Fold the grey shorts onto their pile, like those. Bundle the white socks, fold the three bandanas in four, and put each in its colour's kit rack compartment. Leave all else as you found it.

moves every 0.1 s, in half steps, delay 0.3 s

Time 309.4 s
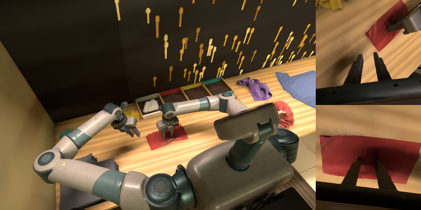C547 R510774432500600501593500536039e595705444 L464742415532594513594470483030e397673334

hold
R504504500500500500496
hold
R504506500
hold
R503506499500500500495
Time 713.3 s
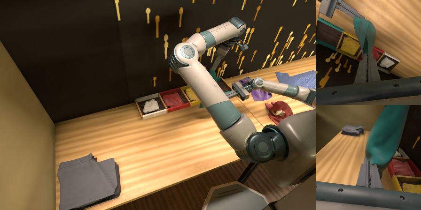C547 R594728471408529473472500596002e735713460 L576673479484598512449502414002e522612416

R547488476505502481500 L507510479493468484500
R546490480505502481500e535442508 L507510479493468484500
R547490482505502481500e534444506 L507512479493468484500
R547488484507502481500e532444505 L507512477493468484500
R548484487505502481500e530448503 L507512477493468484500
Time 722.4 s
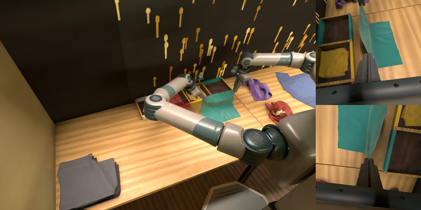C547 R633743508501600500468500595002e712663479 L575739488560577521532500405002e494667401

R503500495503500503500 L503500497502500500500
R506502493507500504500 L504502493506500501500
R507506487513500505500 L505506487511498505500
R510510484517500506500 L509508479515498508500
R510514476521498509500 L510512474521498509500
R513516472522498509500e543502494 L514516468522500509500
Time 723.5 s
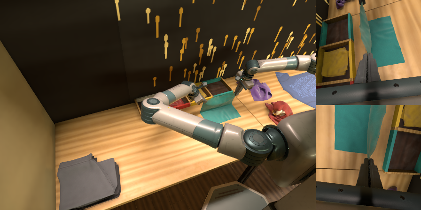C547 R635746503494598517468482593002e721663477 L577743482555577533532517407002e490667396

R516528457526500510500 L520530449524500510500
R516534457524500510500 L519532453524500510500
R515534460525500508500 L516536457522500509500
R513538462523500507500 L515540460522498509500
R513540464523500507500 L515542460522498509500
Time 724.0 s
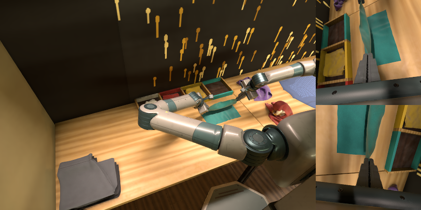C547 R638752494488593534470464588002e728667476 L580749473549574545530534411002e487669389

R512542466523500507500 L515546462522498509500
R512544466525500508500 L515546462522498509500
R512544468522500509500 L515548464522500509500
R512544468522500509500 L512550466521498509500
R511542472521500509500 L510546467519498508500
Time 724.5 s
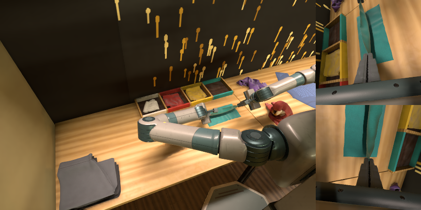C547 R640759488483586548472449581002e731677474 L583757465544570556528549417002e486682382

R510540474519500507500 L509542469517498506500
R509532479515500506500 L508534475515498506500
R506524485511500505500e498530491 L507526481511500505500
R504514491e497516495 L505516487507500504500
R501508494504500501500
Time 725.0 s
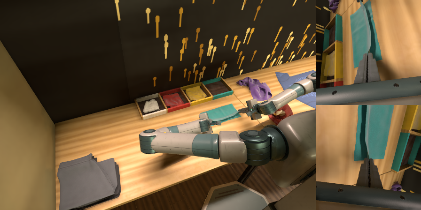C547 R642768482479577560475436573002e732690471 L585766459540564565526560425002e488696374

R503502497
hold
hold
hold
hold
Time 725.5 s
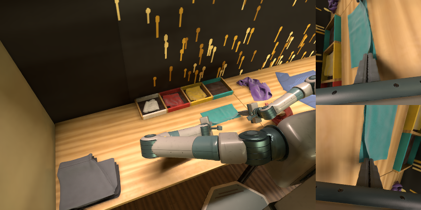C547 R642771481478574563476433570002e731695470 L585769457539562568525564427002e489702371

R499494504500500500514 L499496504500500500514
R496488509500500500528 L498492508500500500522
R495484513 L496488509
R495484511 L496486507
R500478502 L494484499
R505474489 L494482490
R510466476 L492480482
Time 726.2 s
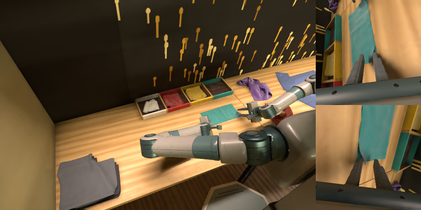C547 R642769482478574563476433570030e731693470 L585769458539562568525564427024e489701372

R513462470 L489478475
R515466473500504502500 L489476477499504504500
R513474478497508505500 L490476479499508506508e486460499
R515478479494516509500 L494472482495516511500e485446511
R519478480491522510500 L492466484492522515507e485432519
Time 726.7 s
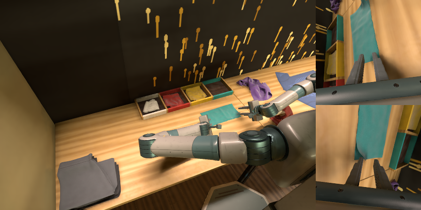C547 R642764480478574563476433570030e732691471 L583765457539562568525564427024e487698370

R522476478489526512500 L493462486492528519500e485420527
R523476479487530513500 L495462486489532520500e488416534
R520478484486532515500 L498466491489534522500
R517480490484532517500 L502470499488534524507
R515480495486532517500 L507474506488534524500
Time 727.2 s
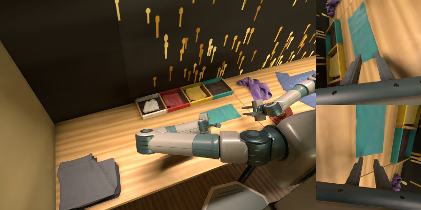C547 R645760476480576562487435575030e733692470 L581760453541567562513563423039e484688371

R515480497484532517500e514496495 L511476513488536524500
R515480499486532515500e511494498 L515478522488536524500
R513480499486532515500 L518480529488536524506
R512482501486532515500 L520482536488534524500
R512482501484534515500 L524486538488534524500
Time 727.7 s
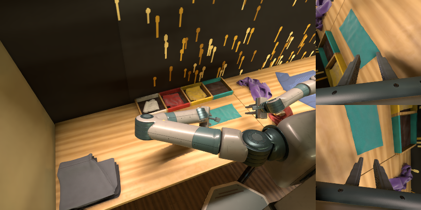C547 R649756474485580558511443582030e736693469 L581755453542577547485557419046e484673381

R512484501484534517500 L527488541488534524500
R512486501484532517500 L529488544488534524500
R510488500486532517500 L530488546488534524500
R510490500486532515508 L532490547489534522508e580444597
R508492500486532515500 L532494547489534522500
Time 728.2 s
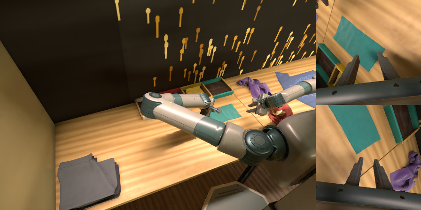C547 R651752474489585552534454582030e738692468 L585752460539587531458546422052e492658399

R506496501486532515500 L531498544491534522500
R504496501486532515500 L530504546490534524500
R502498499486532517500 L532510547490536524500
R503498497484532517500 L535518551489536522500
R504500499484534517500e514504491 L539524552489534522500
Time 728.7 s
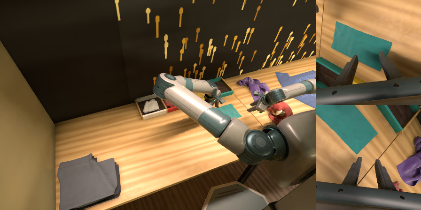C547 R653751475490588546556467576038e741694467 L591751469530594515435532431060e507648418

R504498499484534515500 L543530555489534522500
R502498500486532515500 L544534556491534522500
R502498499486530515500 L543538553491532522500
R502498499489528514500 L538538548493530521500
R500498498489524512500 L532532540494524517500
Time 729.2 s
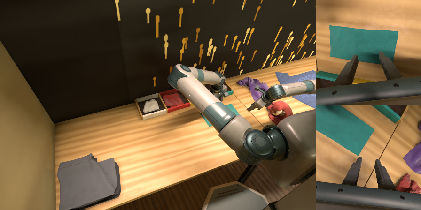C547 R653751475490592538577483562038e743695465 L599755481516599501415514450060e530649436

R499498498492518508500 L524524530497518512500e572524533
L512514519498512508500
hold
hold
hold
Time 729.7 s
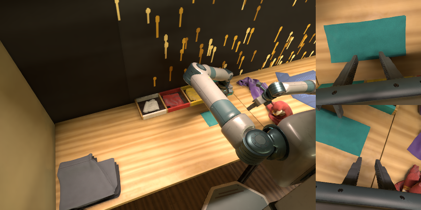C547 R654751475488594533587494550038e745697464 L605762489504600494407501464060e545655444

L500498498
hold
hold
L499498498
R499498498 L497498497
hold
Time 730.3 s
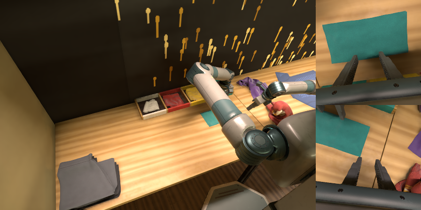C547 R654751475488594532588495548038e745697463 L606763491502600494406500467060e548655445

hold
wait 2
L499502498
L499508498
L498516500500498500500
L498524500
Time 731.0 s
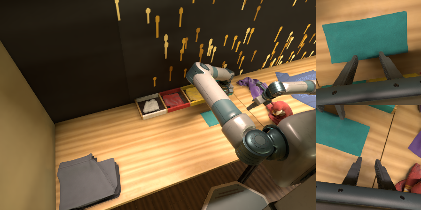C547 R654751475488594532588495548038e745697463 L606763490502600494406500467060e547655445

R499498498 L498528500
L499528498
L499524498500500498500
L499520498
hold
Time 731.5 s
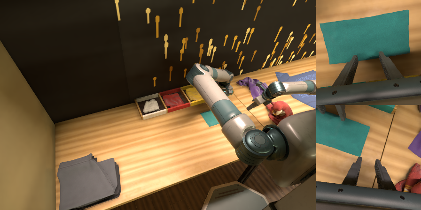C547 R654751475488594532588495548038e745697463 L605766491502600493406499466060e548658446

hold
hold
L499498498
hold
hold
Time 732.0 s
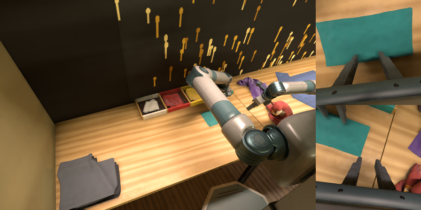C547 R653751475488594532588495548038e745697463 L605770491503600493406500466060e548661446

hold
L499500498
L499508498
L499518496
L499524496
L501526496
L501520496
L501514496
L499510496
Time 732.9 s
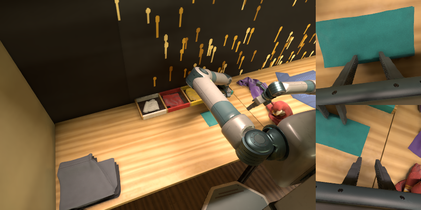C547 R653751475488594532588495548038e745697463 L605773491503600493406500466060e548663446

L499508496
L499506496
L499504496500500500494
hold
hold
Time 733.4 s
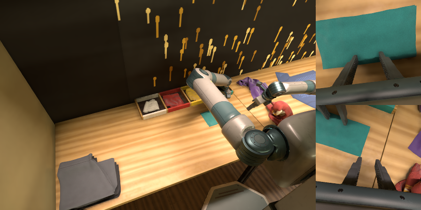C547 R653751475488594532588495548038e745697463 L605774491502600494406500466060e548664446

hold
L499504498498500500493
hold
L499504498498498500494
hold
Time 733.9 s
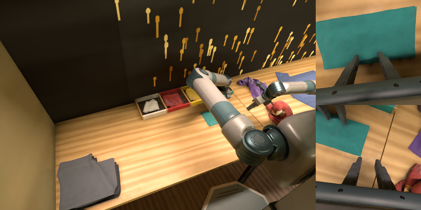C547 R654751475488594532588495548038e745697463 L605774491502600494406500466047e548664446

L499504496500500500494
hold
L499502496500500500494
hold
L499504496500500500494
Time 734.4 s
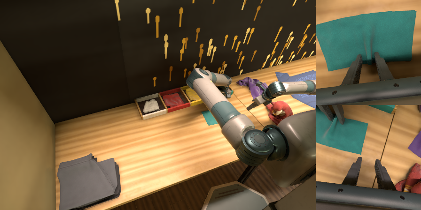C547 R653751475488594532588495548038e745697463 L605774491502600494406500466036e548664446

hold
L499504496500500500493
hold
L499504498498500500494
hold
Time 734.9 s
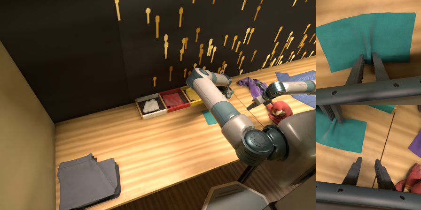C547 R653751475488594532588495548038e745697463 L605774491502600494406500466017e548664446

L499504496498500500496
hold
L497504495500500500495
hold
hold
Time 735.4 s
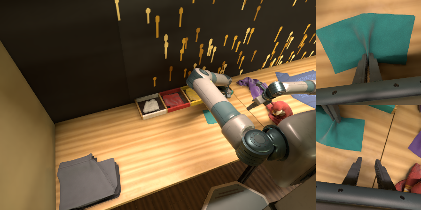C547 R654751475488594532588495548038e745697463 L605774491502600494406500466006e548664446

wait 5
R491498496500502500500 L497502497
R481498493 L496502499
R467500490498504501500 L496498501
R456500488496504501500 L495496503
R448502486496506501500 L495494505
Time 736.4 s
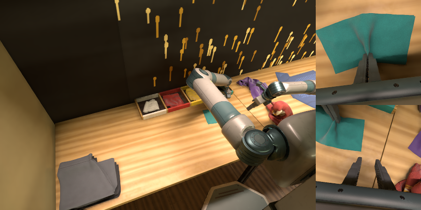C547 R653751475488594532588495548038e744697464 L605774491502600494406500466003e548664446

R442504482496506499500 L494492507
R440506484496506499500 L494492509
R437508487496506499500 L493492511
R436510491496506501500e431508515 L493494513
R436510493496506501500e431508513 L494494515
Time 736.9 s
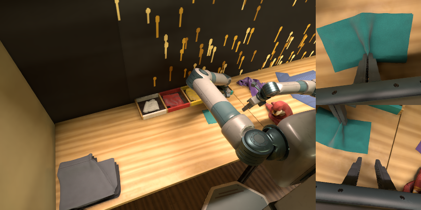C547 R644752473488595530589497545038e736700466 L605774492502600493406500466003e548664446

R436510493496506501500 L494496515
R438510494496506501500 L494496515
R438512494496506501500 L495496513
R439512496496506501500 L495496513
R439514498496508501500 L495496513
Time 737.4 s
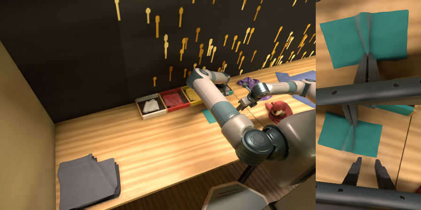C547 R631754472490596527591498541038e719702470 L603773495502600493406500466003e549665446

R440516500496508501500 L495496513
R442516501496506501500 L495496513
R449514500496506501500 L495496511
R457510500 L496496509
R467508500498504501500 L496498507
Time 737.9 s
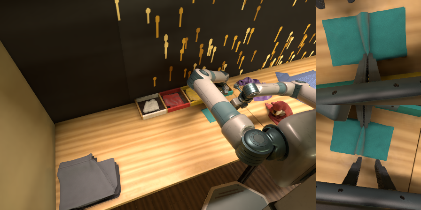C547 R620757472491596525593499537038e709705470 L602772498502600493406500466003e550666446

R479504501 L499498504
hold
R496498499500500500500
hold
R500498498
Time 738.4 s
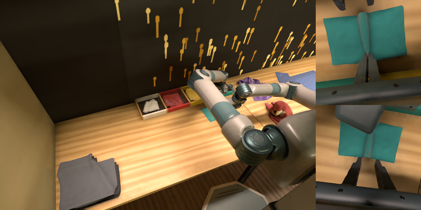C547 R613759472491597523594501534038e701707469 L602772500503600493406500466003e550666446

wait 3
R500502500500502500500
R497508503498502500500
R494516507496504499500
R491524510495506497500
R489530512495506497500
R489534512495506497500
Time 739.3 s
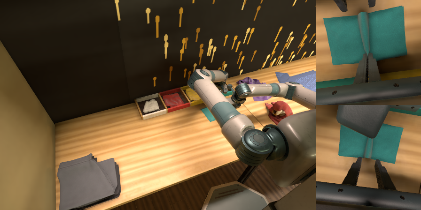C547 R612760473491597522594501534038e701707469 L602772500502600494406500466003e551666446

R493538511
R495538511496504499500e495510495
R498538508
R498534508
R499528504
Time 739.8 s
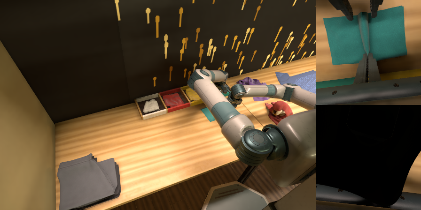C547 R610766475494598519595500530038e698709468 L602772500502600494406500466003e551666446

R500520502
R500512500
hold
hold
hold
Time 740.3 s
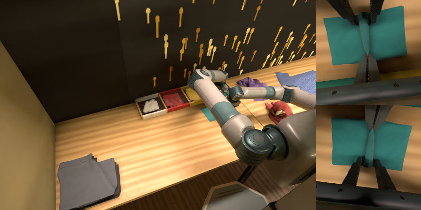C547 R610773477494598518596500529038e698712467 L602772500502600494406500466003e551666446

R500498498500500500495
hold
hold
hold
hold
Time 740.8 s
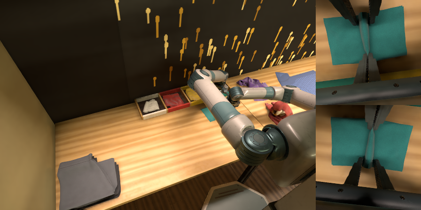C547 R610773477494598518596500529033e698712467 L602772500502600494406500466003e551666446

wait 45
R500498498502500500494
hold
hold
hold
hold
R500498498500500500494
hold
hold
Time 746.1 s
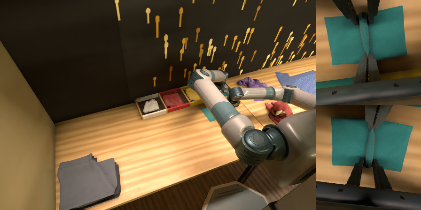C547 R610773477494598519596500529027e698712467 L602772500502600494406500466003e551666446

hold
R500498498500500500495
hold
hold
hold
R500498498500500500494
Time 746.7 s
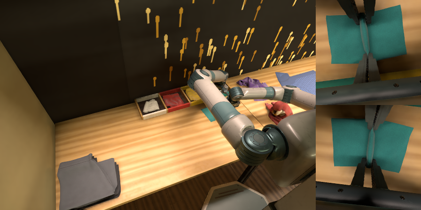C547 R610773477494598519596500529016e698712467 L602772500502600494406500466003e551666446

hold
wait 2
R500498498500500500497
hold
R500500498500500500503
hold
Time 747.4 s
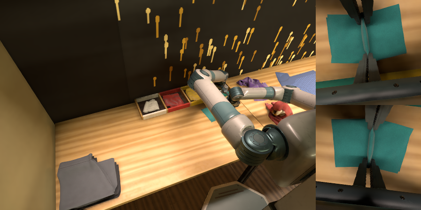C547 R610773477494598518596500529010e698712467 L602772500502600494406500466003e551666446

R500500498500500500495
hold
R500498498
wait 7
R500486498 L500488498
R500474498 L500476498
R500454500 L500456498e498472500
R500440500 L500440498
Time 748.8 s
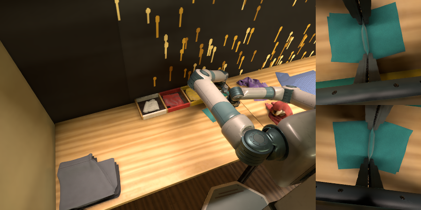C547 R610773477494598518596500529003e698712467 L602772500502600494406500466003e551666446

R500426500500498500500 L500426498500496500500
R500416500500494500500 L500418498500494500500
R506408501500486498500 L502408499500486500500e491446494
R513402507500480498500 L504402501500482500500e497442495
R522402513500476498500 L503404503500476500500e501444496
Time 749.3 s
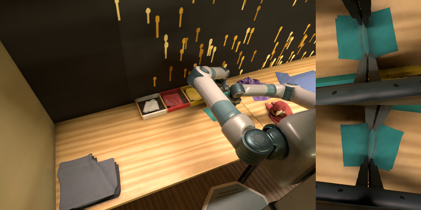C547 R610765477494598518596500529003e698708468 L602764500502600494406500466003e549661446

R527410517498474500500 L505412505498474500500e501452494
R530430519498470500500 L503432507500470500500
R532450522498466500500 L504450507500468500500
R532466522500464500500 L505466505500464500500
R533476524500462500500 L507474504500462500500
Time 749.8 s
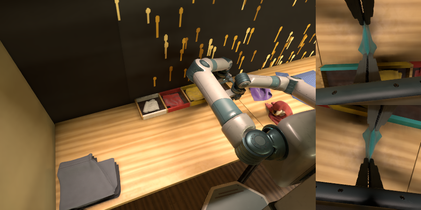C547 R612747479492598518591500541003e700698473 L602747501503600494411500455003e547649445

R533480524500460500500 L509478504500462500500
R534480529500460498500 L509480504500462500500
R534482531499460498500 L509482506500462500500e516488504
R533484532499460498500 L509486506500462500500
R532486532500460500500 L509488504501462502500
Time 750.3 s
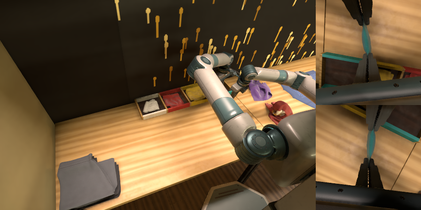C547 R618740484488598515579500562003e709692475 L603739502505600495424500435003e548644444

R532486530500460500500 L509490504501462502500
R530488530500460500500 L512490503502460500500
R530490530500460500500 L512490503500460500500
R528492531500460500500e529484499 L512490503500460500500
R528494531500462500500e525482500 L512492503500462500500
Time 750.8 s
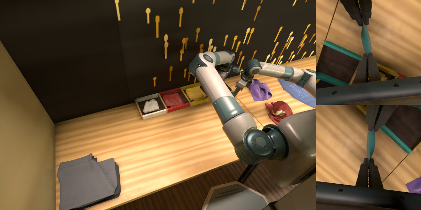C547 R626737491486598510557500582003e718687475 L605737504505600497445500416003e550641444

R526494531500462498500 L512494503500462500500
R528492531500462498500 L514494501500462500500
R525492533500460498500 L514494501500462500500e521492505
R523494532500460500500 L516494502500462500500
R521496532500460500500 L516494502500462500500
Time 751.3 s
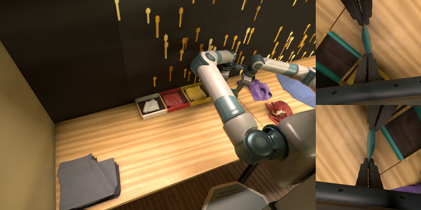C547 R630736496484598506535500593003e723684475 L608735505506600498467500406003e551640444

R521496532502460500500 L518496500500460500500
R521496532502460499500 L518496500500460500500
R519496531502460499500 L518496500502462500500
R517496533500460498500 L521496499502462500500
R517496533500462498500 L521496499500462502500e528492504
